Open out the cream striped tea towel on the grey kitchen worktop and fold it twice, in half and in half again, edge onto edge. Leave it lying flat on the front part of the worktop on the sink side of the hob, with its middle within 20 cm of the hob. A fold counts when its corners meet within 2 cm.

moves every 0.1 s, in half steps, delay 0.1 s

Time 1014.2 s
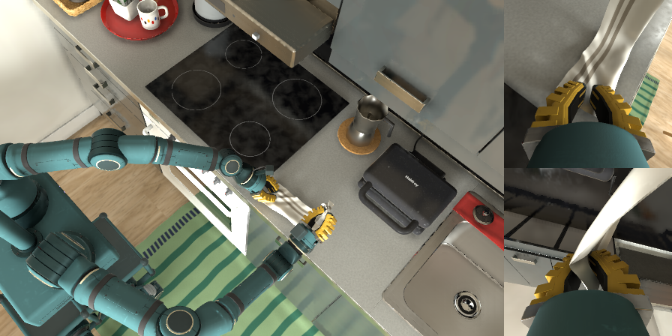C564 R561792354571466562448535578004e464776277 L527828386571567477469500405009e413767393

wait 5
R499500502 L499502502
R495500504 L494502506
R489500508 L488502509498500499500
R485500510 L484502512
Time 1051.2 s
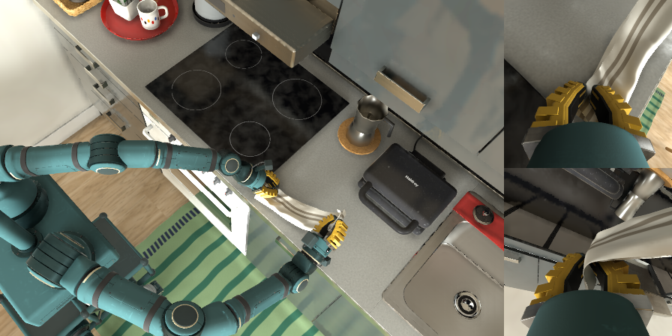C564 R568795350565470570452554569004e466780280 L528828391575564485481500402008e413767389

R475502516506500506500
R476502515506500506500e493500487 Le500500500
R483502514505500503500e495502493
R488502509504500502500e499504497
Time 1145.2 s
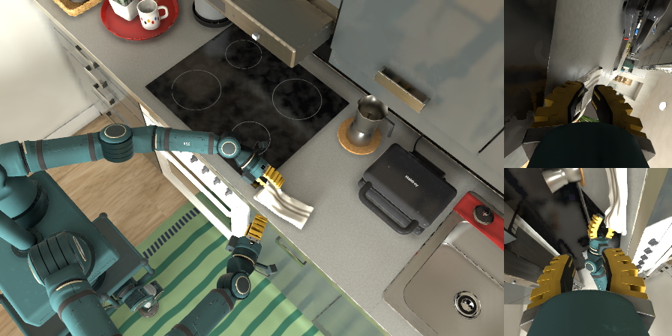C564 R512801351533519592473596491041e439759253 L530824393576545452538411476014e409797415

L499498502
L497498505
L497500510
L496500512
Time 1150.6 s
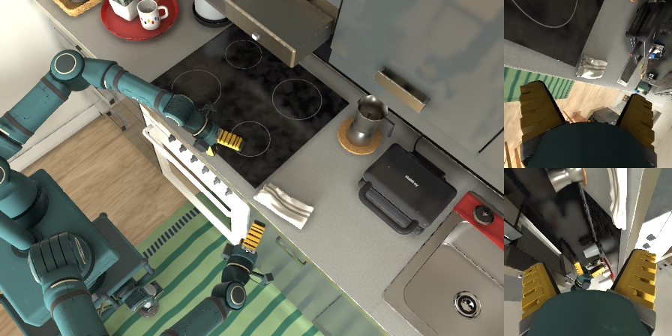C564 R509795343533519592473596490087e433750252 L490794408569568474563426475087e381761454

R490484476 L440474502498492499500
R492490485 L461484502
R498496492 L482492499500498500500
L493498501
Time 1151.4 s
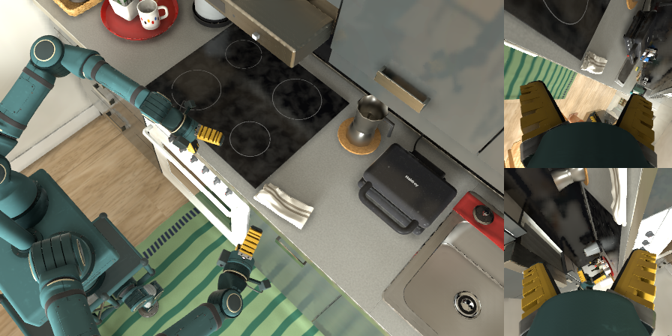C564 R507792339533519592473596490087e428746251 L478789408571567477564426479087e370752459

hold
hold
hold
hold
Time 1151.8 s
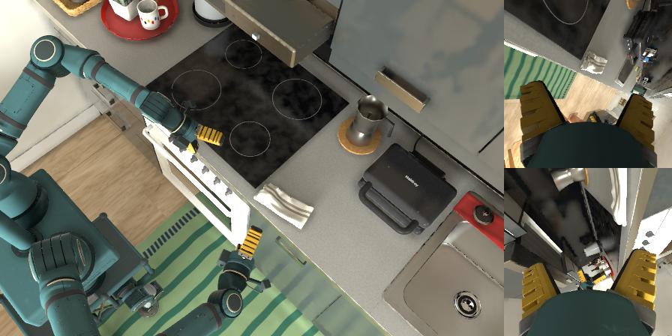C564 R507792339533519592473596490087e428746251 L478789408571567477564426479087e370752459

done
